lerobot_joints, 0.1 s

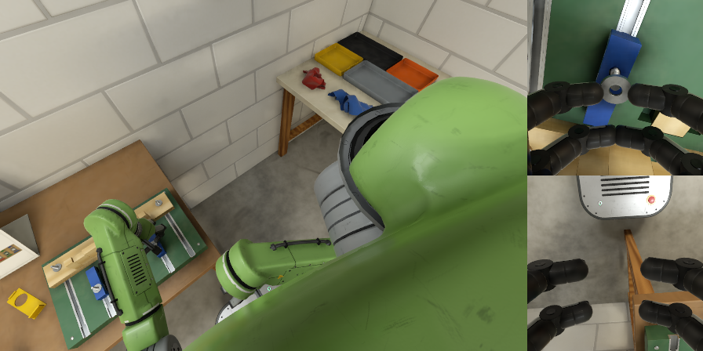R joints -63 -50 38 128 113 156 88, 155 -53 140, 0 0 -100, 4 100 0, 36, tips 19 -26 131, 18 26 131, -18 26 131, -18 -26 131. L joints -13 -9 23 98 126 134 71, 451 129 84, 13 5 -99, -32 95 0, 16, tips 19 16 130, 18 -16 131, -18 -5 131, -18 6 131. Torso joints 844. Base. Camera 84 -42 814, 40 -31 -86, -61 -79 0
{"right_j1.pos": -63.0, "right_j2.pos": -50.0, "right_j3.pos": 38.2, "right_j4.pos": 127.7, "right_j5.pos": 112.7, "right_j6.pos": 156.2, "right_j7.pos": 87.9, "right_grip.pos": 28, "right_thumb_x.pos": 18.6, "right_thumb_y.pos": -25.9, "right_thumb_z.pos": 130.8, "right_index_x.pos": 18.4, "right_index_y.pos": 25.7, "right_index_z.pos": 130.8, "right_middle_x.pos": -18.4, "right_middle_y.pos": 25.7, "right_middle_z.pos": 130.6, "right_ring_x.pos": -18.4, "right_ring_y.pos": -26.0, "right_ring_z.pos": 131.2, "left_j1.pos": -13.5, "left_j2.pos": -8.8, "left_j3.pos": 22.9, "left_j4.pos": 98.4, "left_j5.pos": 125.9, "left_j6.pos": 133.7, "left_j7.pos": 70.8, "left_grip.pos": 13, "left_thumb_x.pos": 18.6, "left_thumb_y.pos": 15.9, "left_thumb_z.pos": 130.2, "left_index_x.pos": 18.4, "left_index_y.pos": -16.1, "left_index_z.pos": 131.3, "left_middle_x.pos": -18.4, "left_middle_y.pos": -4.9, "left_middle_z.pos": 131.2, "left_ring_x.pos": -18.4, "left_ring_y.pos": 6.5, "left_ring_z.pos": 131.0, "t1.pos": 844.3, "forward.pos": 0.0, "left.pos": 0.0, "turn_left.pos": 0.0}

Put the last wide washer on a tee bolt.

{"right_j1.pos": -63.0, "right_j2.pos": -50.0, "right_j3.pos": 38.2, "right_j4.pos": 127.7, "right_j5.pos": 112.7, "right_j6.pos": 156.2, "right_j7.pos": 87.9, "right_grip.pos": 28, "right_thumb_x.pos": 18.6, "right_thumb_y.pos": -25.8, "right_thumb_z.pos": 130.8, "right_index_x.pos": 18.4, "right_index_y.pos": 26.0, "right_index_z.pos": 130.9, "right_middle_x.pos": -18.4, "right_middle_y.pos": 26.3, "right_middle_z.pos": 130.4, "right_ring_x.pos": -18.4, "right_ring_y.pos": -25.9, "right_ring_z.pos": 131.3, "left_j1.pos": -13.6, "left_j2.pos": -8.7, "left_j3.pos": 22.3, "left_j4.pos": 98.3, "left_j5.pos": 126.6, "left_j6.pos": 132.8, "left_j7.pos": 71.7, "left_grip.pos": 1, "left_thumb_x.pos": 18.6, "left_thumb_y.pos": 11.4, "left_thumb_z.pos": 127.4, "left_index_x.pos": 18.4, "left_index_y.pos": -9.4, "left_index_z.pos": 128.0, "left_middle_x.pos": -18.4, "left_middle_y.pos": 2.5, "left_middle_z.pos": 127.3, "left_ring_x.pos": -18.4, "left_ring_y.pos": 0.0, "left_ring_z.pos": 127.5, "t1.pos": 844.3, "forward.pos": 0.1, "left.pos": 0.0, "turn_left.pos": 0.0}
